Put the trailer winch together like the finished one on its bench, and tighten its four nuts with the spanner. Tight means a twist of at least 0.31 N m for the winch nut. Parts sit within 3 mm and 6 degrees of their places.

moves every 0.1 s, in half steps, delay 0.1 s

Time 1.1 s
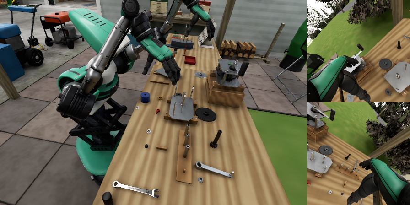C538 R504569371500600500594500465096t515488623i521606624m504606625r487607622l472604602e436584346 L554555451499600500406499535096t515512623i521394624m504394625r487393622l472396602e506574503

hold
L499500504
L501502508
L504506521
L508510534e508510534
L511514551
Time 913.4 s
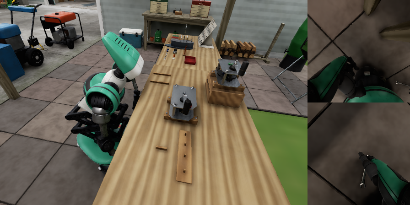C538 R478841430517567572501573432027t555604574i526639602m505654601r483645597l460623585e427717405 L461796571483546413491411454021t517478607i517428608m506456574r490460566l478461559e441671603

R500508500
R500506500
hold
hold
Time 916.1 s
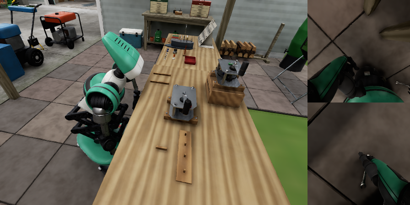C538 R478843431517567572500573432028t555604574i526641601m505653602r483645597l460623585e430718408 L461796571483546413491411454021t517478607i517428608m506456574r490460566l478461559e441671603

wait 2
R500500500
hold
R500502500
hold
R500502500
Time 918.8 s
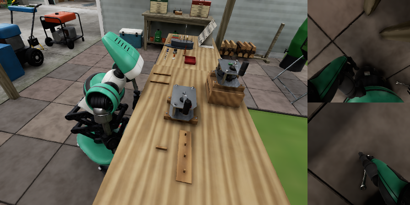C538 R478845430517568572500573431028t555604574i526641600m504653602r483645597l460623585e433718411 L461796571483546413491411454021t517478607i517428608m506456574r490460566l478461559e441671603

hold
hold
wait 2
Rm499501499
hold
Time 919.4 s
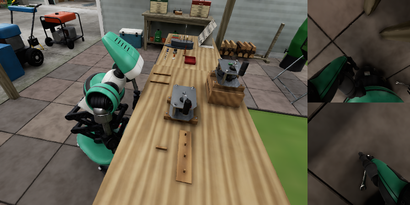C538 R478845430517568572500573431028t555604574i526641600m504653603r483645597l460623585e433718411 L461796571483546413491411454021t517478607i517428608m506456574r490460566l478461559e441671603

R500496500m499502499
hold
Rm500501499
Rm501502497
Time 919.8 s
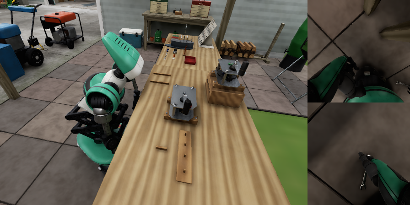C538 R478845430517567572500573432029t555604574i526641600m503654601r483645597l460623585e433718411 L461796571483546413491411454021t517478607i517428608m506456574r490460566l478461559e441671603

hold
Rm501501499
Rm500499501
hold
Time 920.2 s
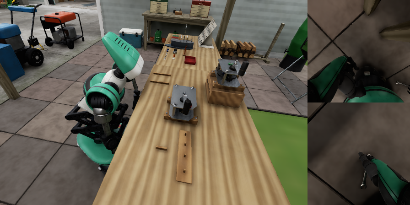C538 R478845430517567572500573432029t555604574i526641600m504656599r483645597l460623585e433718411 L461796571483546413491411454021t517478607i517428608m506456574r490460566l478461559e441671603

hold
Rm500499502
B494496500
B483488500
B469479500
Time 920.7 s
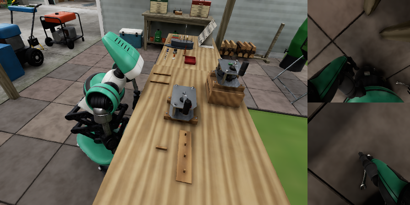C538 R476845430517567572500573432028t555604574i526641600m505654602r483645597l460623585e430718409 L459797570483546413492411455021t517478607i517428608m506456574r490460566l478461559e437671602

B459472500
B454468500
Rm499500499 B453467500
B455469500
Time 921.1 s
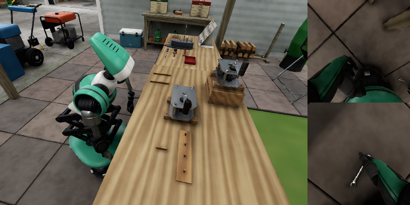C538 R460845423517567572501573432028t555604574i526641600m504653603r483645597l460623585e415718403 L443796563483546413491411454021t517478607i517428608m506456574r490460566l478461559e423671596

Ri500500499 B462473500
B473481500
Ri500500499 B486491500
Ri501504495m500503495 B490500500
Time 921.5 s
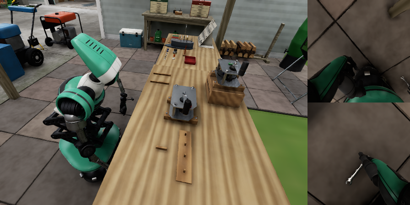C538 R443845415517567572501573432026t555604574i526639602m504650606r483645597l460623585e398718395 L426796555484547413491412454021t517478607i517428608m506456574r490460566l478461559e406671588

Rm500503494 B482507500
R498498500m499503494 B467513500
Rm498503494 B455518500
Rm499502495 B448521500
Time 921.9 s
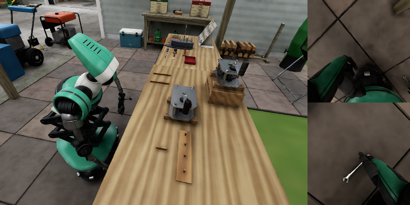C538 R435845418516567572501573432028t555604574i527640601m505653601r483645597l460623585e391718399 L419796559483547413492412454021t517478607i517428608m506456574r490460566l478461559e398671591

Rm500504493 B446522500
Rm499499501 B448521500
Rm500498504 B455518500
B467514500
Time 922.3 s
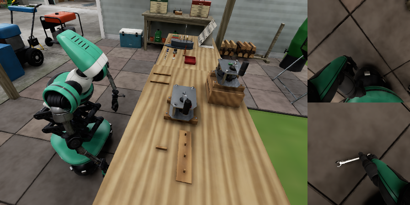C538 R416845431517567572501573432029t555604574i527640601m504657595r483645597l460623585e371718411 L399796571483546413491411454021t517478607i517428608m506456574r490460566l478461559e379671604

Rm500498504 B482508500
Rm500497504
Rm500497504
Rm500499502
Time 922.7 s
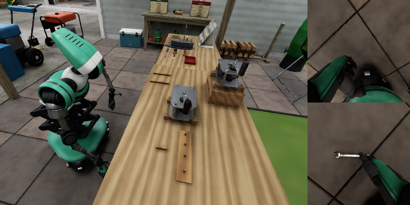C538 R408845436517567572501573432028t555604574i527640601m505653601r483645597l460623585e363718416 L391796577483546413491411454021t517478607i517428608m506456574r490460566l478461559e371671609

Rm499499502
hold
Rm499500500
hold
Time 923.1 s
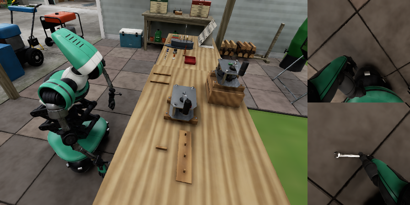C538 R408845436517568572501573431028t555604574i527640601m505653602r483645597l460623585e363718417 L391796577483546413491411454021t517478607i517428608m506456574r490460566l478461559e371671609

Rm499501500
hold
hold
R500500500500500500500m499501499 B499501500
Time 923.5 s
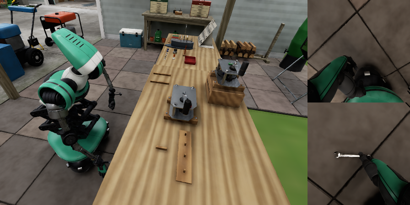C538 R408845436517567572501573431028t555604574i527641601m504654602r483645597l460623585e363718417 L391796577483546413491411454021t517478607i517428608m506456574r490460566l478461559e371671609

B495507500
B488517500
B481527500
B475534500
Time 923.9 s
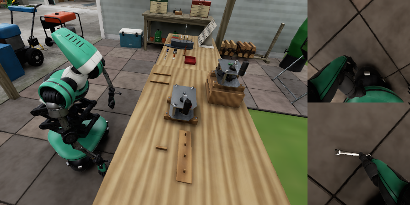C538 R406845441517568572501572431029t555604574i527641601m505656600r483645597l460623585e362718420 L389796582483547413492412454021t517478607i517428608m506456574r490460566l478461559e369671613

Rm499498502 B473538500
Rm500498502 B473538500
Rm500499501 B476535500
B481527500
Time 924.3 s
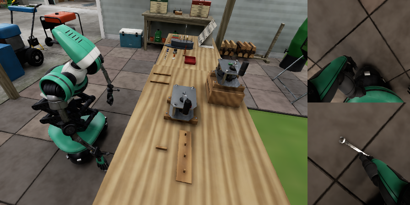C538 R398845458517568572501573431028t555604574i527641601m504653602r483645597l460623585e354718437 L381796599483546413491411454021t517478607i517428608m506456574r490460566l478461559e362671629

Rm500499500 B488516500
Rm500500499 B496509500
Rm500500499 B501516500
Rm500499501 B503531500
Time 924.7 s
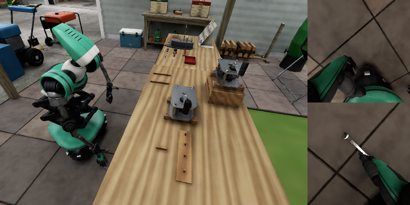C538 R395845465517568572501573431028t555604574i527641601m504654601r483645597l460623585e350718445 L378796606483547413491412454021t517478607i517428608m506456574r490460566l478461559e358671638

Rm501498502 B504545500
B505552500
Rm501498502 B505553500
B504546500
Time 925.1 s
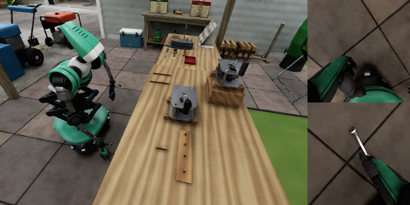C538 R401845486517568572500573431028t555604574i527641601m504652602r483645597l460623585e356718466 L384796626483546413492411454021t517478607i517428608m506456574r490460566l478461559e364671659

B503533500
Rm500499502 B502517500
B505510500
B514515500
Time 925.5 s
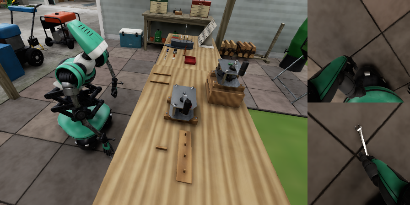C538 R404845494517568571500572431027t555604574i527641600m505652603r483645597l460623585e359718475 L387796635483546413491411455021t517478607i517428608m506456574r490460566l478461559e366671667

Rm500501500 B524526500
Rm501501499 B531535500
B534539500
Rm501500500 B534538500
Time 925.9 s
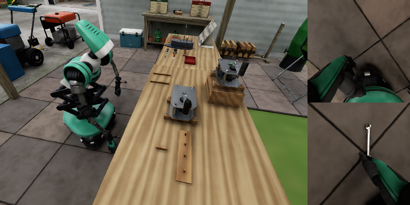C538 R416845504517568572500573431028t555604574i527641600m504653603r483645597l460623585e369718483 L399796644483546413491411454021t517478607i517428608m506456574r490460566l478461559e377671675

B530533500
B522524499
Rm501502497 B512513499
hold
